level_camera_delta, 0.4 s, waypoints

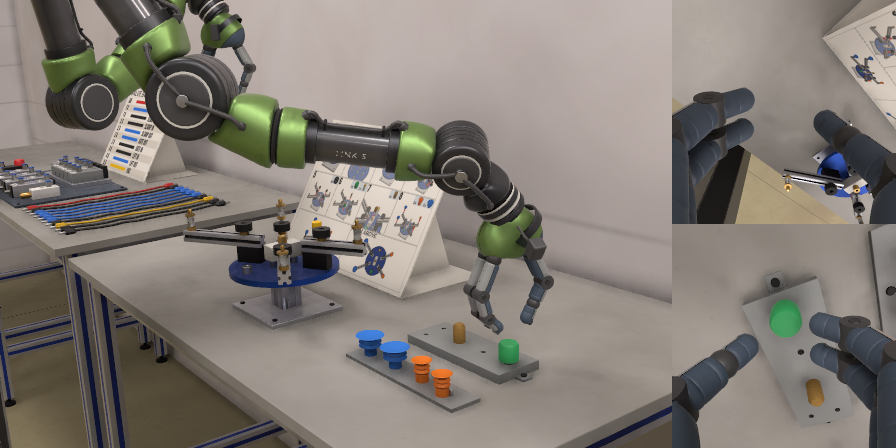R 213 409 1052, 0 100 0, -94 0 -33, 34, tips 0 -26 145, 12 25 146, -12 25 146. L -230 144 1714, 0 100 0, 96 0 -28, 40, tips 0 29 146, 12 -28 147, -12 -28 147. Base. Camera 490, -1 25 97, 100 5 0

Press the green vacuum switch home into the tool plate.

R500525500500500500499t500500500i500500500m500500500 L501500500500500500501t500500500i500500500m500500500 B500500500
